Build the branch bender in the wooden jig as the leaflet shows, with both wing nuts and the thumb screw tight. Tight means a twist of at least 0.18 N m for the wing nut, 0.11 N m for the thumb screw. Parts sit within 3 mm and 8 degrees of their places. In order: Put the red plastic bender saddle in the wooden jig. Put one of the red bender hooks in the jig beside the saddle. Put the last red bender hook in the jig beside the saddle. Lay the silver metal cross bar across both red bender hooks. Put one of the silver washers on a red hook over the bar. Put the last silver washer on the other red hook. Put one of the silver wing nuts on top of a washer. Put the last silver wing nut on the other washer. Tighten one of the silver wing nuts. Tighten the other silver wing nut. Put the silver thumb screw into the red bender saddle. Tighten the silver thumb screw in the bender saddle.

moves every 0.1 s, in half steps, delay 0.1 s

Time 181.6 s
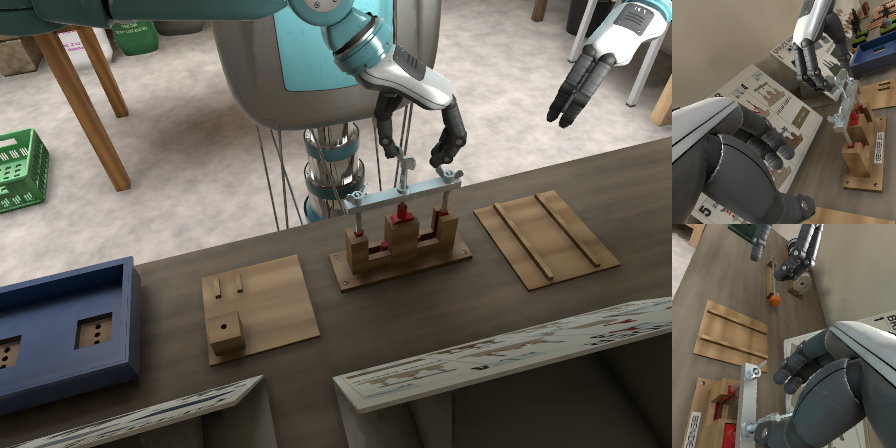C546 R522591368500600500598501482040t514518624i521572625m504572625e426533367 L572589385464593490551528581040t515481625i521425626m504426625e628539474

R476508485500444500500m500495500
R484506488501462498500i500496500m500495500
Ri500496500m500495500
Rm500495500
Ri500496500m500495500
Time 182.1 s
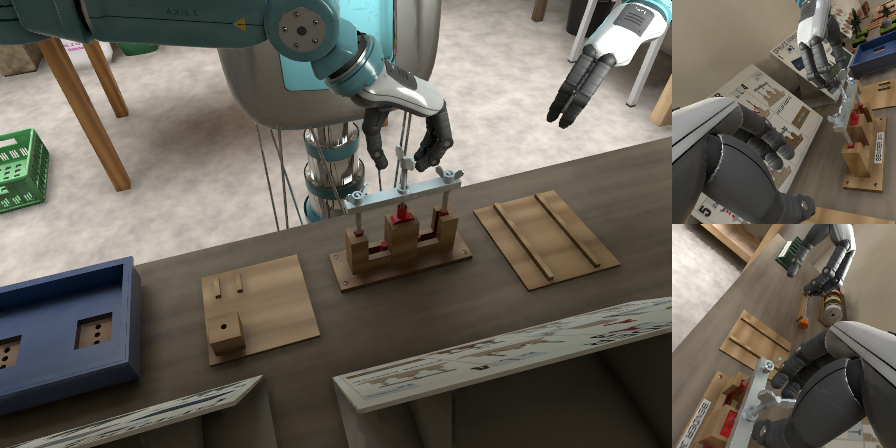C546 R518592366500600501600500509031t515519624i521566625m504563626e424535367 L572589385464593490551528581040t515481625i521425626m504426625e628539474

Ri500496500m500495500
Ri500496500m500494499
Ri500496500m500494499
Ri500496500m500500499
Ri500496500m500501500
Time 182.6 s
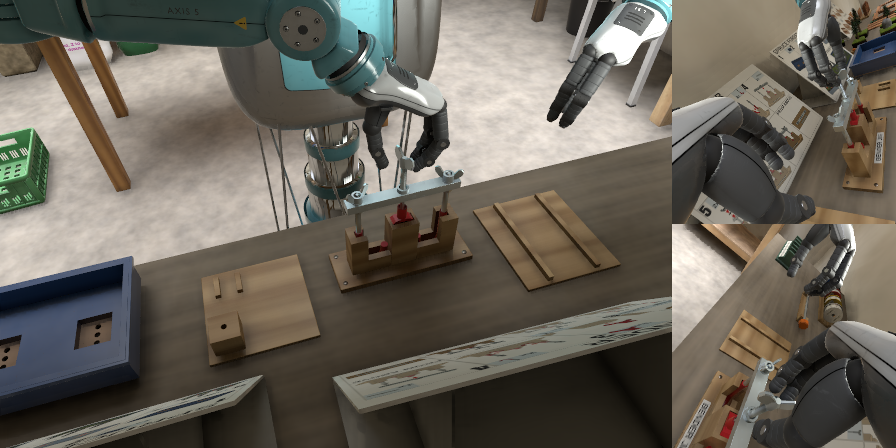C546 R519592366500600501600500509025t515519624i521560625m504559625e424535367 L572589385464593490551528581040t515481625i521425626m504426625e628539474

Ri500496500
Ri500496500
Ri500496500
Rt500503500i500499500
Rt501513498i500494497m500496498
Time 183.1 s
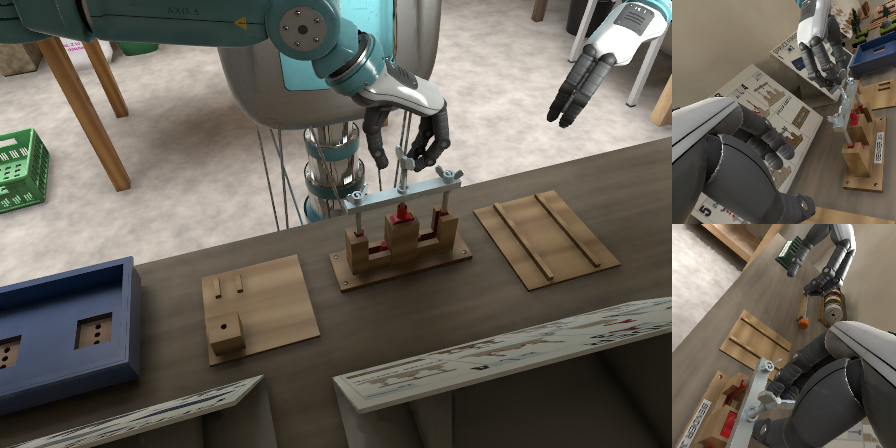C546 R519592366500600501600500509024t515519624i521556626m504560626e424535367 L572589385464593490551528581040t515481625i521425626m504426625e628539474

Rt502527493i499486493m500491496
Rt503536487i498478489m500487494
Rt503529488i498480490
R498498499498506499500t503523490i498483492m501489495
R498498499500530500500t502518493i498486494m501490496
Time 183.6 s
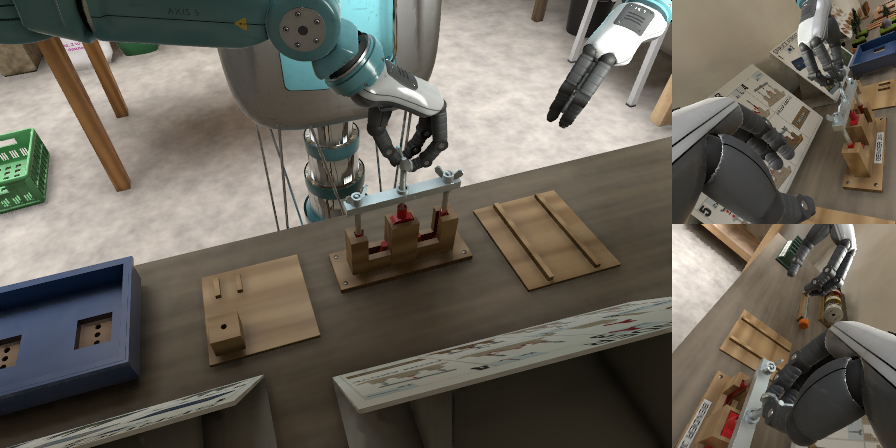C546 R518592366500600500600500507001t516536621i522549623m504555624e423535367 L572589385464593490551528581040t515481625i521425626m504426625e628539474

R500500500500558500500t501516494i498487495m501490497
R500502500500576500500t502520492i498485493m500489496e501508498
R500502500500584500500t503526488i498481490m500488494e517534496
R498502499500590500500t504528487i498481489m500487493
R500502497500594500500t505531485i498480489m500484492
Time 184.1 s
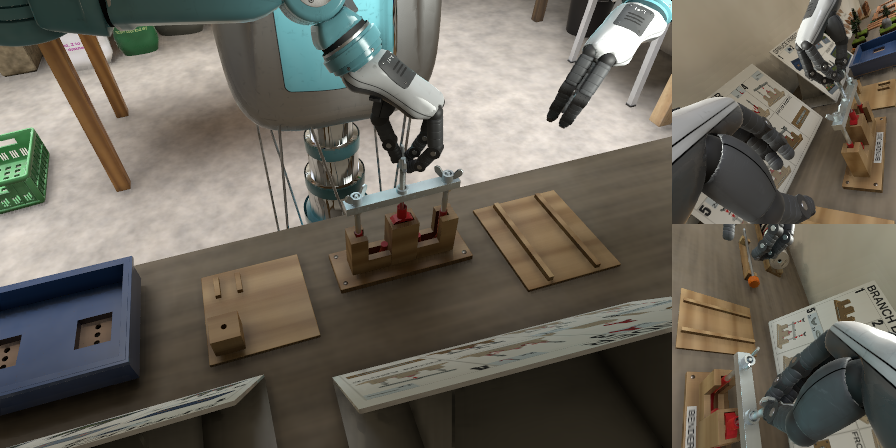C546 R519592366500600500583500445001t514536622i521547623m505555625e426537367 L572589385464593490551528581040t515481625i521425626m504426625e628540474

R501502498500588500500t506532485i498479490m500482492
R500502500500576500500i498481490m499481491
R498502499499558502500t509532484
R498502499500540503500t512533484i498484491m498479489
R496502499502522501500e520496502
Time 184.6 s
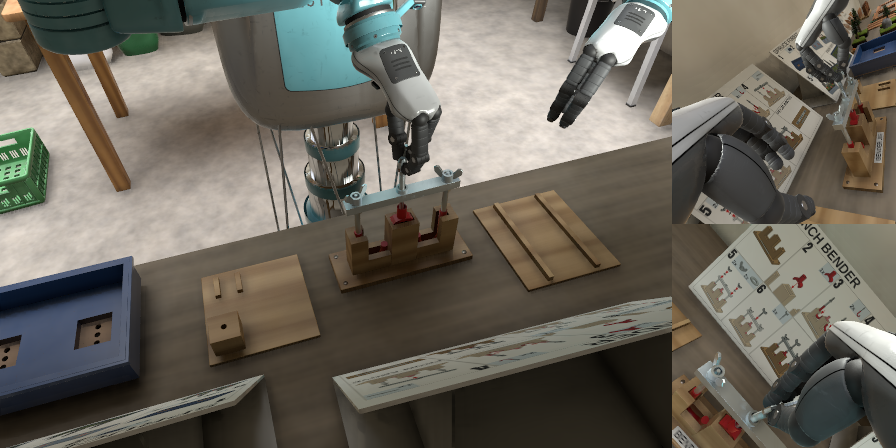C546 R520592366501600500538500408000t507535622i520540621m505557627e440538366 L573589385464593490551528581040t515481625i521425626m504426625e628540474

Rt516534483i499489494m501478488
Rt518534483i499492495m502480489
hold
R498500499500500500500
Rt520534483
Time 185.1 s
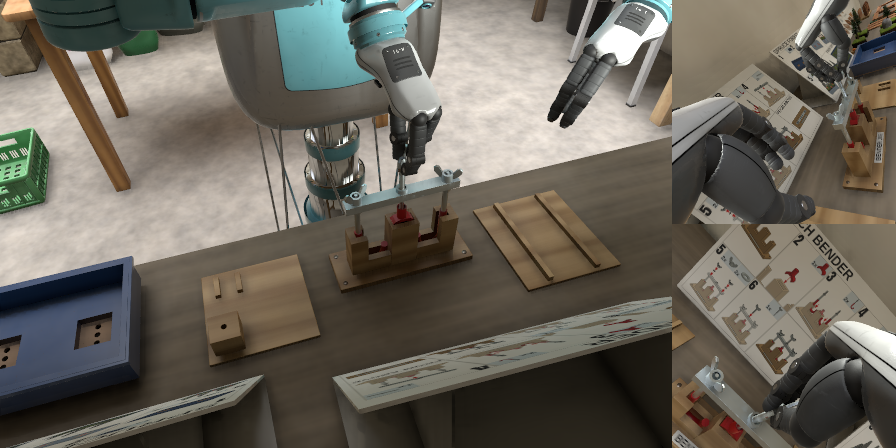C546 R520592366502600500537499407000t506535622i520538620m502557627e440538366 L572589385464593490551528581040t515481625i521425626m504426625e628539474

R496500499t521535482i499494496m503480489
hold
R500500500500500500500t522535482m503479488
Rm502477487
hold
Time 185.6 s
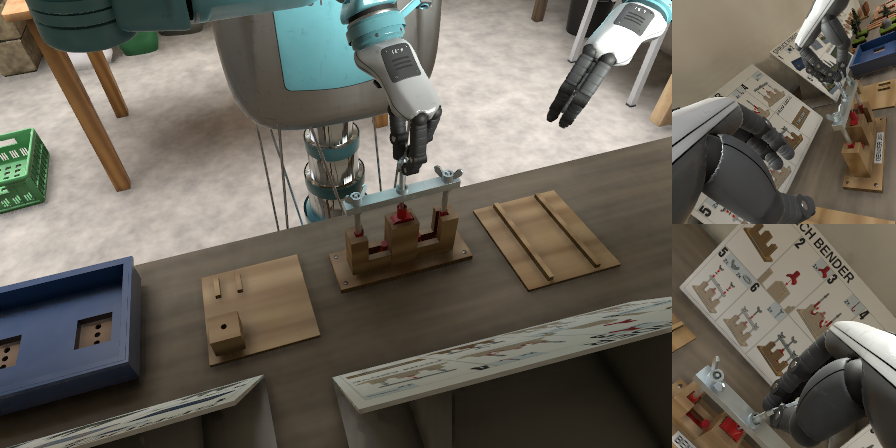C546 R520592366502600499538499408000t507535622i520539621m504557627e440538366 L572589385464593490551528581040t515481625i521425626m504426625e628539474

Rt522535481i499493496
hold
R497500500502490504500t514521493i499496498m500486493
R494502500500458506500t501502500i500499500m500498500
R492504501500426503500t500499500i500501500m500501500
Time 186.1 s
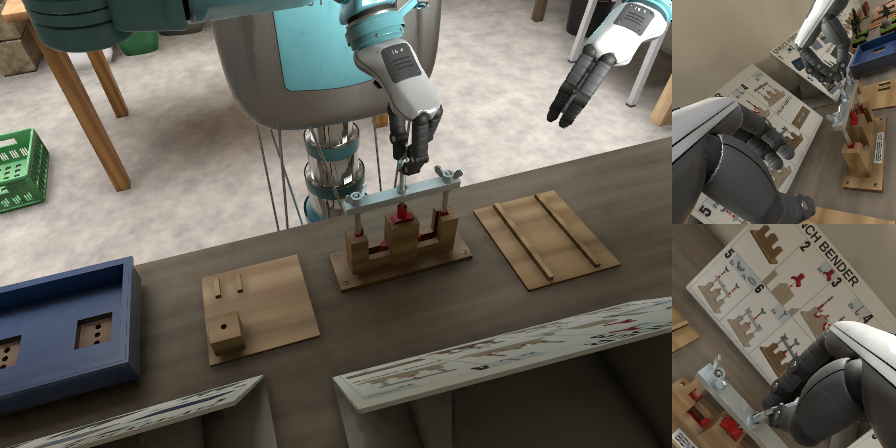C546 R520592366500600500550500414000t508534622i522541622m503557627e437538366 L572589385464593490551528581040t515481625i521425626m504426625e628539474

R490504499502412501500t499499500m501502500e428496503
R490504496500418500500t499498499i499501499m501503500e439492505
R491500495500434500500t499498499i499499498m500504500
R493494496500456500500t502493500i500510499m500508499
R495484496500480500500t505491502i501517500m500508499
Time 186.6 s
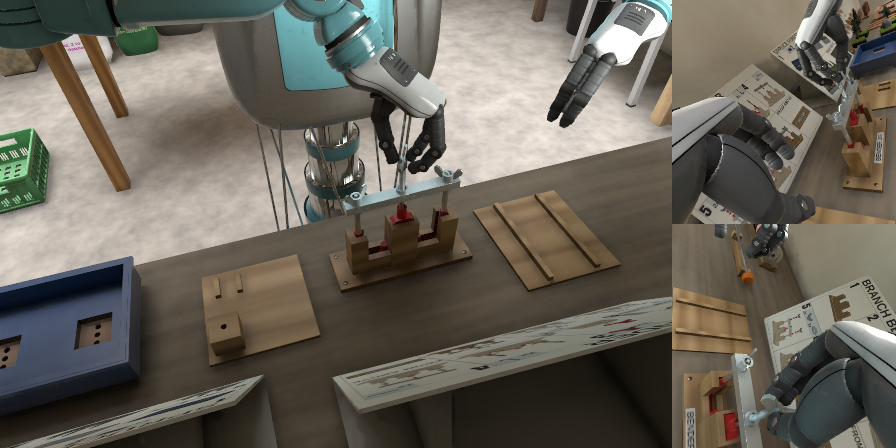C546 R519591366500600500592500460011t508530622i521551624m504562626e424536367 L572589385464593490551528581040t515481625i521425626m504426625e628539474

R497474500t506495502i500519500m500505499
R500466500500498500500t505500501i500513501
R500468500t503503501i499503502
hold
R500496500
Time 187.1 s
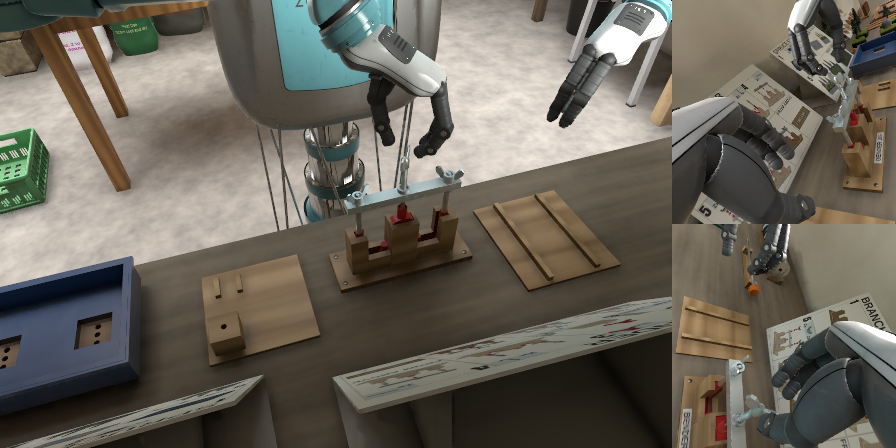C546 R518585366500600500593500463025t514527625i521567626m504566625e423533367 L572589385464593490551528581040t515481625i521425626m504426625e628539474

Ri500499500
hold
R484498497501502496500t501496500i500504500m500504500
R448492489503502487500t501492500i500508500m500508500
R411492480506502481500
R386500475506502478500e360520553
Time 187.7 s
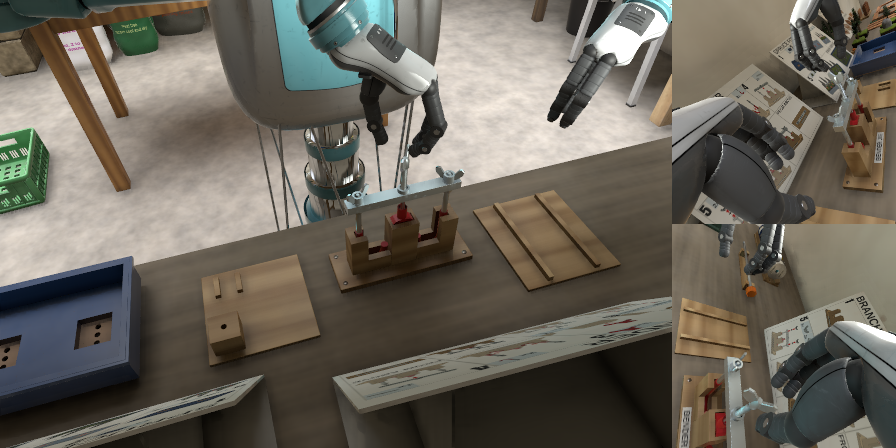C546 R512584365506600502592495462035t515522625i521572626m504572625e410535371 L572589385464593490551528581040t515481625i521425626m504426625e628539474

R376510474507502480500
R375516473506502481500
R375520473506502481500
R375522473507502480500
R385522473507504480500
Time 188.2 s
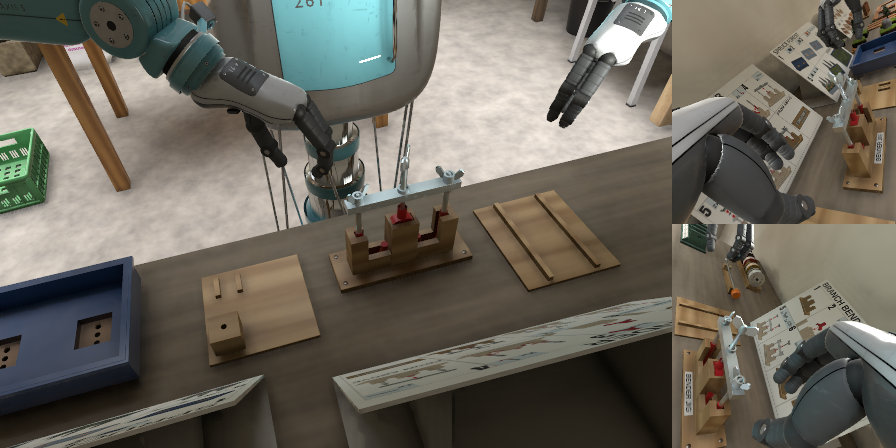C546 R477587357527596507589479459040t515519625i521574626m504574625e377541393 L572589385464593490551528581040t515481625i521425626m504426625e628540474

R408516478506502481500
R438510486505502488500
R471504493502500494500
hold
hold
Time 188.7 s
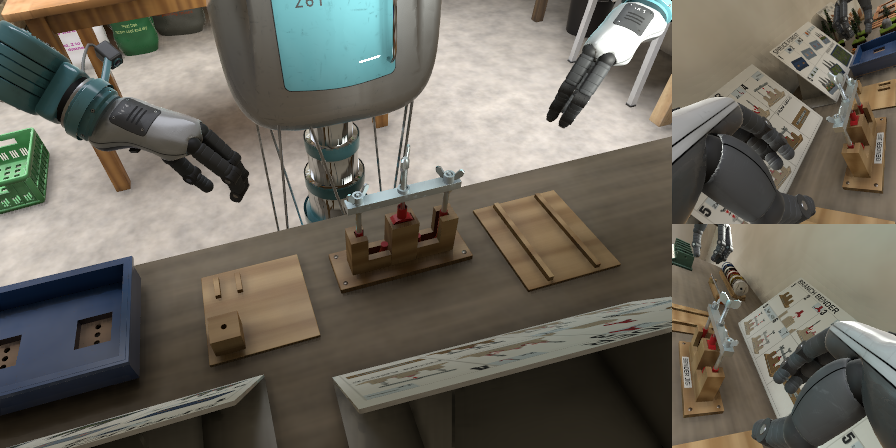C546 R463589354537593510585471457040t515519625i521574626m504574625e370543404 L572589385464593490551528581040t515481625i521425626m504426625e628540474

hold
hold
hold
hold
hold
